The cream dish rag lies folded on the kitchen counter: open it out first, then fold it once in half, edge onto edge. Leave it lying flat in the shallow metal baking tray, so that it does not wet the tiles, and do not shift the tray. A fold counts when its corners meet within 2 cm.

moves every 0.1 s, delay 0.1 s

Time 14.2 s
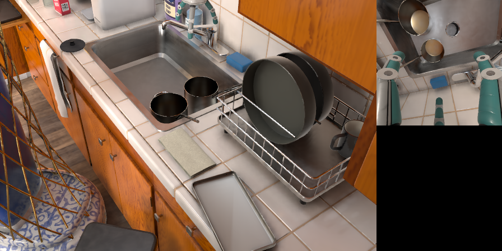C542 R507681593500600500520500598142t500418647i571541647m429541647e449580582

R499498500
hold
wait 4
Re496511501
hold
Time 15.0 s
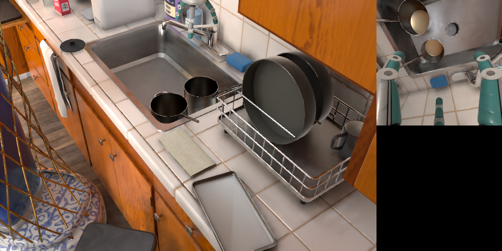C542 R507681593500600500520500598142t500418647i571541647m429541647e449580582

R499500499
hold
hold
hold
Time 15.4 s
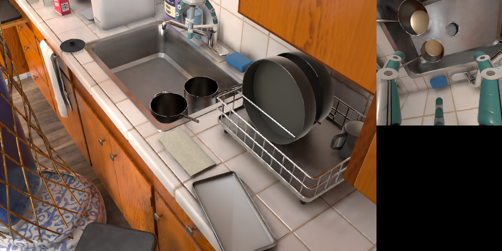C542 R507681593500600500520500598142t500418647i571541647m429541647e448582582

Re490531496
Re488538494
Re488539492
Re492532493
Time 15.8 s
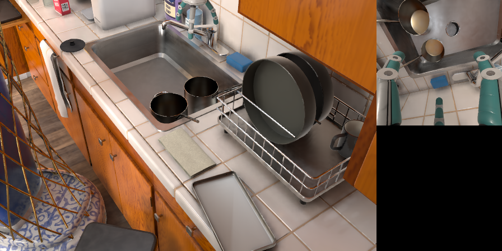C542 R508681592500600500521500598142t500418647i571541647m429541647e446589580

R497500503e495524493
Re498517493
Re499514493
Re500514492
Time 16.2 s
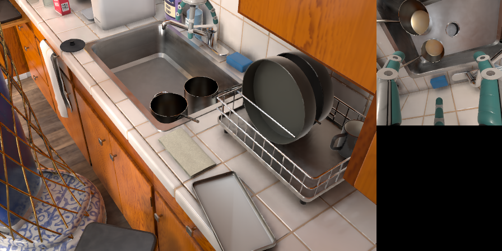C542 R508680593500600500520500598142t500418647i571541647m429541647e444597578

Re500513491
Re501514490
Re501514489
Re503514489
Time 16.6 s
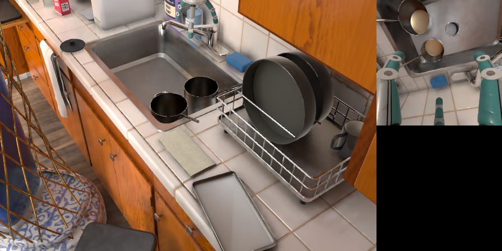C542 R507681593500600500520500598142t500418647i571541647m429541647e444601575

Re503512489
Re503512489
Re504513489
Re504512489
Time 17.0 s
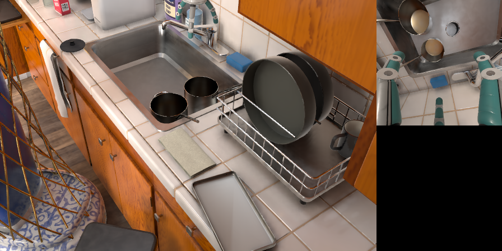C542 R507681593500600500520500598142t500418647i571541647m429541647e445606571

Re504510490
Re505510490
Re505510490
hold
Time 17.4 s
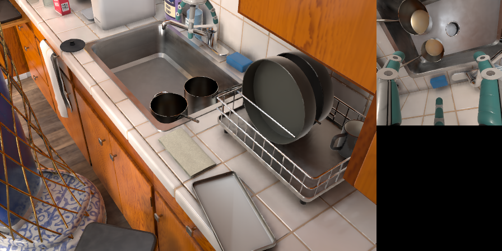C542 R508680593500600500520500598142t500418647i571541647m429541647e446609568

Re504509491
R498500499t500503500i497498500m503498500
R497503489t500512500i490494500m510494500
R495507476500499500500i490494500m510494500
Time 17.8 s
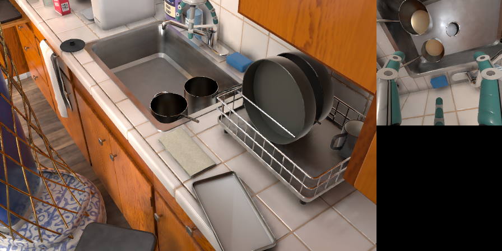C542 R507681593500600500520500598142t500420647i569539647m431539647e447612565

R493512460500498500500t500510499i491495499m509495499
R490516450500497500500t500506500i491495500m509495500e496522445
R489518442500497500500t500505500i490495500m510495500e495522437
R489519438500497500500t500505500i490494500m510494500e494521433
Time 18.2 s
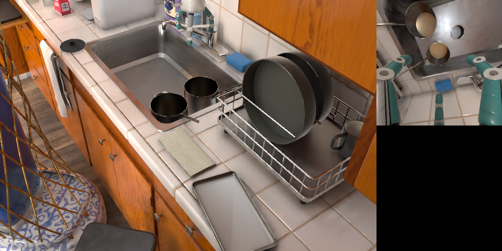C542 R505685579501600500518500598114t500433647i556532647m444532647e446620547

R489520436501496500500t500507500i490494500m510494500e494519431
R488521436501496501500t500508500i490494500m510494500
R488520436501496501500t500508500i490494500m510494500
R488520436500496501500t500508500i490494500m510494500
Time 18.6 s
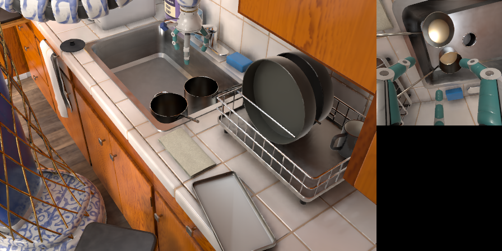C542 R501692557501600500514500599089t500442647i543525647m457525647e442626523

R489520437500497501500t500509500i496498500m504498500
R488521437500497501500t500509500i496497500m505498500
R488520436500497500500t500511500i497498500m503498500
R489519436500496500500t500502499i496498499m504497499
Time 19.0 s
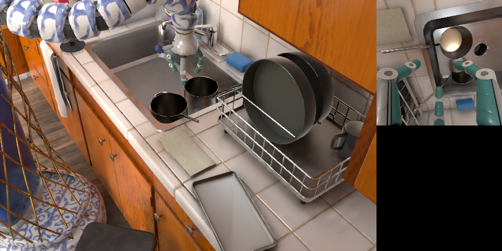C542 R497700535500600500510500600071t500453647i536521647m464521647e437631504

R489520436500496500500t500508498i486492496m514492496
R490522437500497500500t500502500i498499500m502499500
R493522441500497500500t500509499i492495498m508495498
R496523445500497500500t500501501i506504502m494504502
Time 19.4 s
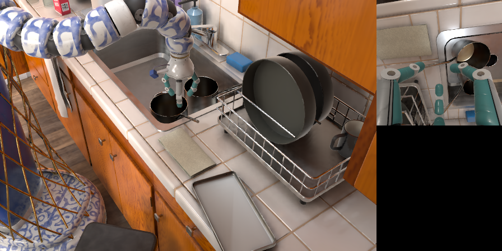C542 R494707512500600500505500600055t500460646i529516645m472516645e431635488

R500526451500496500500i505503501
R505528454500496500500
R509529458499496499500
R510529460499496499500
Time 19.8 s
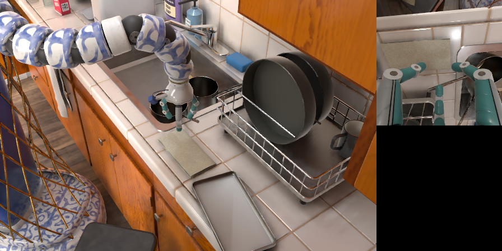C542 R494717494499600501501499600061t500461646i533519646m467519647e430639482

R510526466499496499500m499500500e506514500
R509522472499497499500
R506515483
R501507491
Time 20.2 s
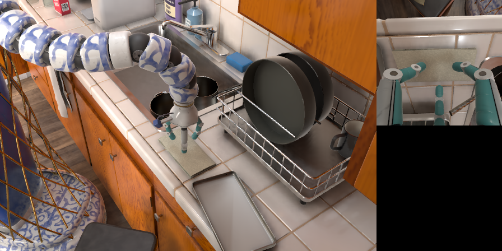C542 R498726482499600501497499600061t500461647i533519646m466520647e433643483

R500501499
hold
hold
hold
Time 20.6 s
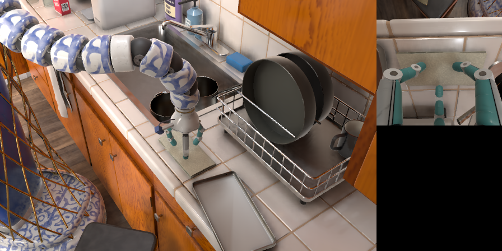C542 R498727481500600500496500600061t500461647i533519646m466520647e433643483

hold
hold
R499498503
hold
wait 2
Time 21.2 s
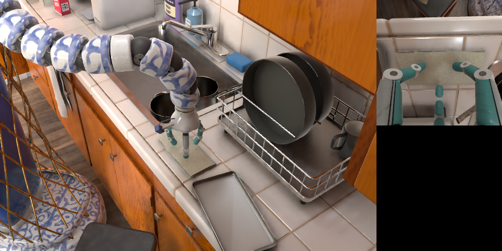C542 R498727481500600500496500600061t500461647i533519646m466520647e433643483

hold
R499500501
R499502501
R499504501
R499505501
R499504501
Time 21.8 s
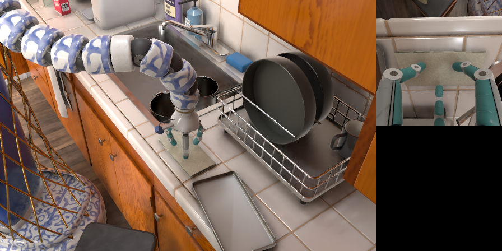C542 R498728481500600500496500600061t500461647i533519646m466520647e433644483

R499504501
R499504501
R500505502
R500505501
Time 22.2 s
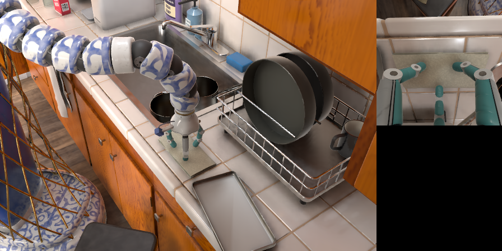C542 R498730481500600500496500600061t500461647i533519646m466520647e433645484

R500504501
R499504501
R499505501
R499499501
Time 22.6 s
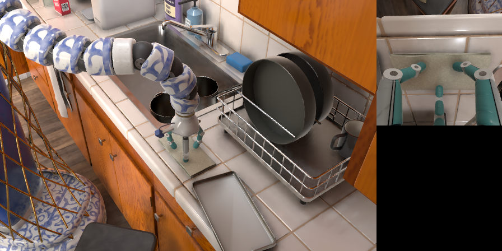C542 R498731481500600500496500600062t500461647i534519646m467520647e433646485

hold
hold
hold
Ri501501501
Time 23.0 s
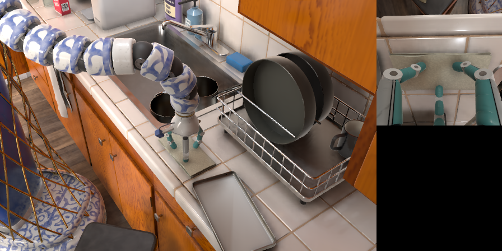C542 R498731481500600500496500600062t500461646i534519647m466520647e433646484

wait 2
R498500501500505500500
R497500502499512499500
R496500502499517499500
R495500503500519500500
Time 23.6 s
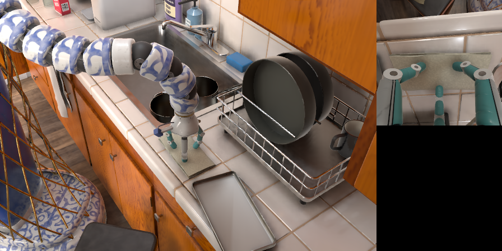C542 R497731481500600500507500600062t500461646i534519647m467520647e432646484

R495500503500520500500
R495500503500520500500
R495500503500520500500i501502500
R495501503500520500500
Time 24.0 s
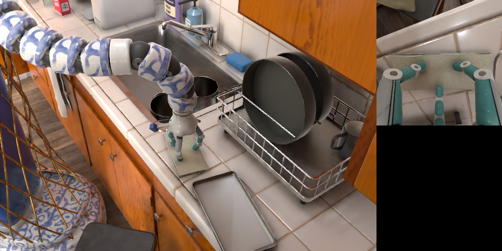C542 R496731482500600500531500595062t500461646i534519647m466520647e431646483

R495501503500520500500
R496500503500520500500
R496500503500520500500
R496500504500520500500
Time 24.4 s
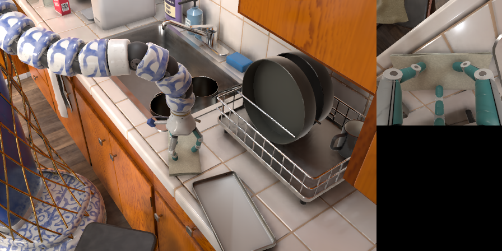C542 R495731482500600500552500585062t500461646i534519646m467520647e430646483

R496500504500520499500t500500501
R496499504500520499500m499499500
R496500503500520500500
R496500502500521500500
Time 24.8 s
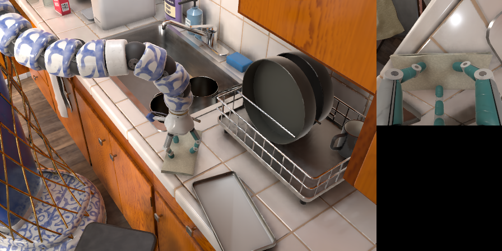C542 R493731483501600500571500570061t500462647i534519646m466519647e428646482

R496500502500521500500t500499500
R496500502500520500500
R496500503500520500500
R496500503500520500500
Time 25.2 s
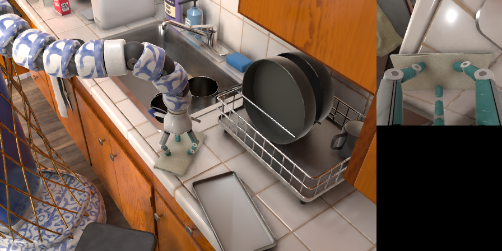C542 R492731484500600500586500551062t500461647i534519646m466519647e427646481

R496501503500520500500i501502501
R496501502500520500500t500499500
R496500502500520500500t500499499m500500499
R496500502500520500500
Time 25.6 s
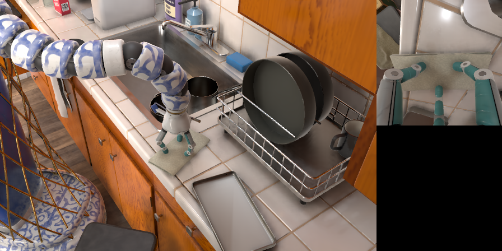C542 R491731485500600500596500529062t500461647i534520647m466519646e426646481

R496501503500520500500
R496501503500520500500m500501500
R497500503500515500500m500500501
Rm500500501
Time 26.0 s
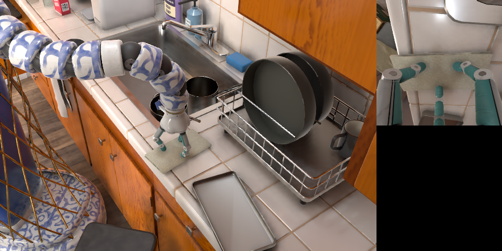C542 R490731485500600500600500507062t500461646i534520647m466520646e426646480

hold
Rt500499501
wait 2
R498490504i501501500
R496483509499500500500m499500500
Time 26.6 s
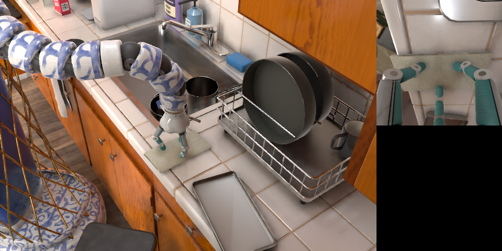C542 R490731485500600500600500504062t500461647i534520647m467520647e425646479

R491484518498500499500
R487492524497500499500i500499500e489507501
R487504522498500499500t500501500i499499500
R491512516
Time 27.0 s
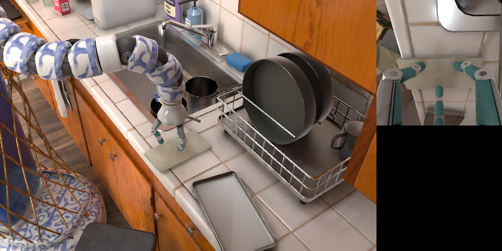C542 R487727491501600497600499504063t500460647i535520647m466520647e422647479

R496512508
R498507504
hold
hold
